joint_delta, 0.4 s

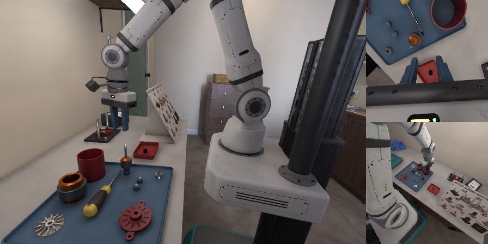R joints -16 18 120 -1 42 -61, 479 118 954, 0 -1 -100, 98 -22 0, 34. Torso joints 484. Base. Camera 156 613 1164, 19 -93 -31, -97 -22 6

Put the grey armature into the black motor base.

R456504547504451541500 B500500500
